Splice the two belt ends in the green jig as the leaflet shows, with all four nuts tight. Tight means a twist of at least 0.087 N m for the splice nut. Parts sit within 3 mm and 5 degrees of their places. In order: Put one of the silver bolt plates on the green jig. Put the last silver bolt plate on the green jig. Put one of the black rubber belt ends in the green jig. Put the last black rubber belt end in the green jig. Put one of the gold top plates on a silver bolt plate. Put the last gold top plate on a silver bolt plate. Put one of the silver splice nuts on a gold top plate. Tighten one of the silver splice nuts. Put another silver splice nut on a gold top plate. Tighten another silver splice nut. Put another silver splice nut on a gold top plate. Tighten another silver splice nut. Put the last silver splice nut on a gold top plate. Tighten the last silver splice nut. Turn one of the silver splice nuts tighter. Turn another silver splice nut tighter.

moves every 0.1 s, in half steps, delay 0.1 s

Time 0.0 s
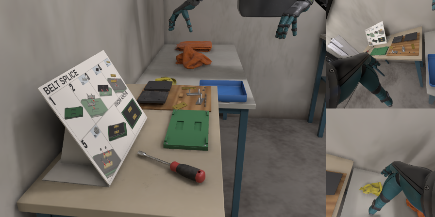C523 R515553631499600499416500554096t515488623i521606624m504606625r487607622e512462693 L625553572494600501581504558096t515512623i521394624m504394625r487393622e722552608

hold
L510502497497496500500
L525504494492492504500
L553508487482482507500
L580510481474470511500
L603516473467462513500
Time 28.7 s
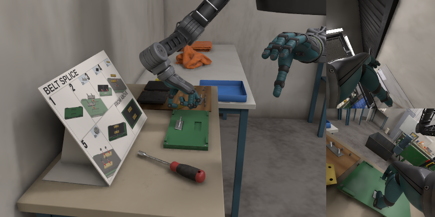C523 R513605498498600499599502485025t516519606i516574608m506544574r490541566e523548579 L552544399445557439539582542096t515512623i521394624m504394625r487393622e679547436

R548492615502510498500
R550500616501510496500
R548508615501510496500
R547512613501510496500
R544516605502510498500
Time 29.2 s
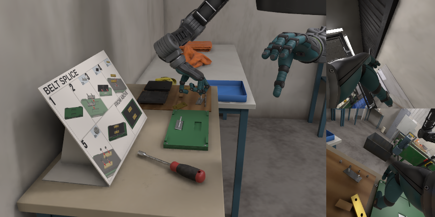C523 R524603527499600500597501476025t516519606i516574608m506544574r490541566e529548612 L552544399445557439539582542096t515512623i521394624m504394625r487393622e679547436

R540520598502510498500
R531518575
R522512551500504498500
R511506524
R504502509500502500500
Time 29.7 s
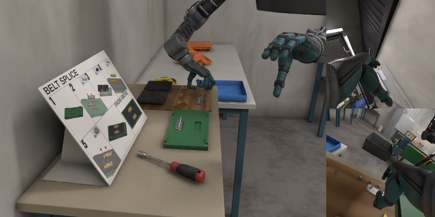C523 R532607548500600501595501470025t516519606i516574608m506544574r490541566e536539634 L552544400445557439539582542096t515512623i521394624m504394625r487393622e679547436

hold
hold
R500510502t500503500i500496500
R501520504t501509500i501494500
R501530506t500503499i500497499m500500499
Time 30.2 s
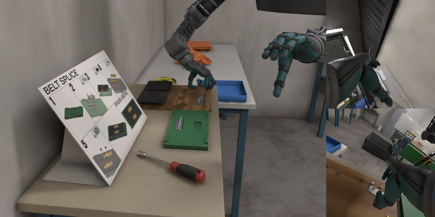C523 R533608550500600501595501469024t516520606i516573608m506544574r490541566e536538635 L552544399445557439539582542096t515512623i521394624m504394625r487393622e679547436

R501532506t500501500i500496500m500500501
R501528504t500501500i501495500m500500501
R500518500
R500508500t501503500i501496500
Rt501504500i500498500
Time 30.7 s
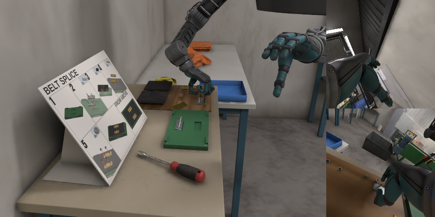C523 R533614551500600501595500469015t517525606i517566608m506544575r490541566e538540634 L552544399445557439539582542096t515512623i521394624m504394625r487393622e679547436

hold
R500500500t500501499i500498499m500500499
Rt500503498i501494498m500500497r500500498
Rt500503500i501495500m500500499r500500501
Rt500503501i500496501m500500501
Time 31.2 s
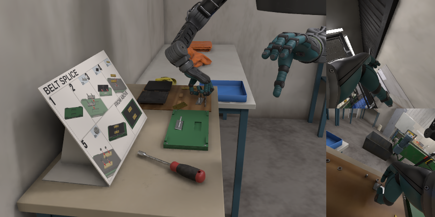C523 R533615551500600501595501469008t518529606i518562607m506544574r490541565e538540634 L552544399445557439539582542096t515512623i521394624m504394625r487393622e679547436

Rt500503501i500496501
Rt500503500i500495500
Rt500504500i501495500
Rt500504500i501495500
hold
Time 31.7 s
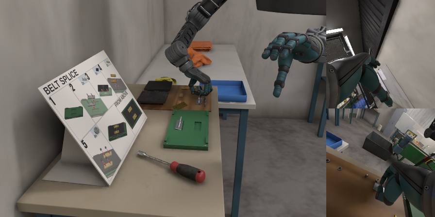C523 R533615551500600501595501469000t518535606i519555608m506543574r490541567e538540634 L552544399445557439539582542096t515512623i521394624m504394625r487393622e679547436

Rt500499499i500499499
Rt500502498i500497497m500500499r500500498
Rt501505497i501494496m500500497r500500497
Rt501506497
Rt501506497i501494497m500500497r500500497
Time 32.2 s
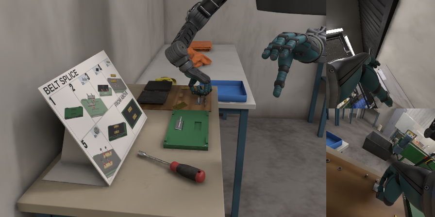C523 R533615551500600501595501469000t518536606i519552607m506544572r490541564e538540634 L552544399445557439539582542096t515512623i521394624m504394625r487393622e679547436

Rm500500497r500500497
Rt500503499i500497499m500500497
Rt500502499m500500497r500500497
Rm500500497
R498502500r500501498
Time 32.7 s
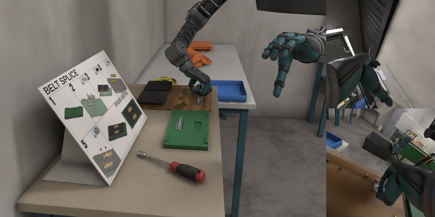C523 R533615551500600501595500469000t518536606i519552608m506544568r490541561e538540634 L552544399445557439539582542096t515512623i521394624m504394625r487393622e679547436

R496502503
R491500508
R486500513t501503499m500501499
R485500515i501496498m500501498r500501499
R485500515t501504499
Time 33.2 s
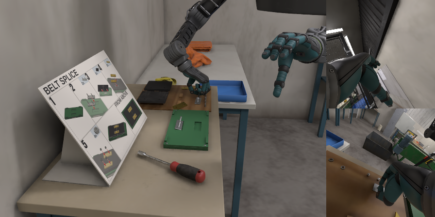C523 R531615553500600501595501469000t518536606i519552608m507544566r490542559e537539635 L552544399445557439539582542096t515512623i521394624m504394625r487393622e679547436

R487500515t500504499r500501498
R490500510m500500499
R493500506
hold
hold
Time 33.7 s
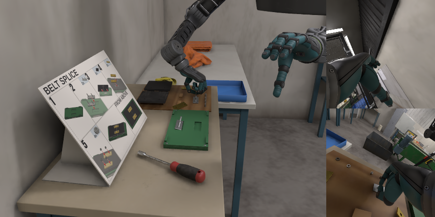C523 R528614555500600501595501469000t517536606i519552608m507545564r490543557e537538636 L552544399445557439539582542096t515512623i521394624m504394625r487393622e679547436

hold
Rt501503499
Rt500501499i500499499
Rt500499500i500501500
Rt500496500i500503500
Rt500494502i500505500
Rt499484501i498520499m500499505r500498504
Rt499489501i497518500m500499507r500499505
Ri498512500m500499507r500499505
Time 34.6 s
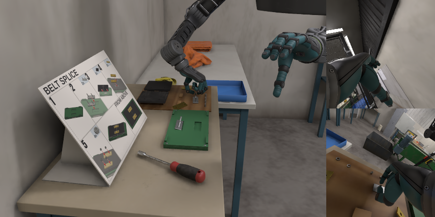C523 R528614555500600501595501469004t517531607i519557608m507545564r490543557e537538636 L552544399445557439539582542096t515512623i521394624m504394625r487393622e679547436

Rt500499499i499503500m500500505r500499505
Rm500500503r500499504
Rm500500502r500499503
hold
Rr500500501
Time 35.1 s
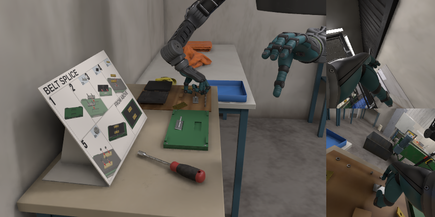C523 R528614555500600501595501469021t517522606i517572608m507543574r490540566e537538636 L552544399445557439539582542096t515512623i521394624m504394625r487393622e679547436

hold
Rm500500501
R500496502
R500492502
R500484500498500500500
R499480496
R496478489495500503500
